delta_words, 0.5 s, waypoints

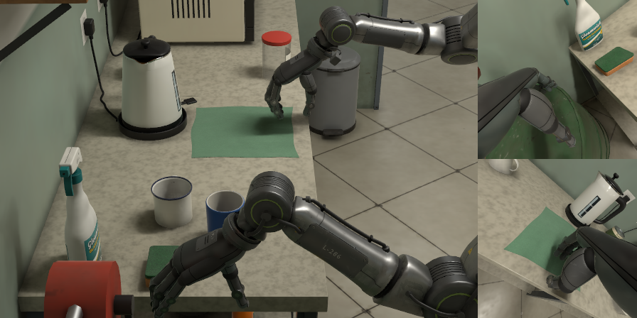R 123 970 1773, 5 100 0, -100 5 1, 48, tips 18 23 148, 25 89 149, 5 88 149, -15 90 145, -32 91 130. L -76 919 1016, 0 100 0, 100 0 -2, 114, tips 18 13 147, 25 -124 148, 5 -124 149, -15 -125 145, -33 -123 122. Camera 1932, -1 53 85, 100 2 0

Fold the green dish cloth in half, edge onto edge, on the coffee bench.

R left 1 down 30 away 3 open 1t500500500i500500500m500500500r500500500 L right 0 tipaway 0
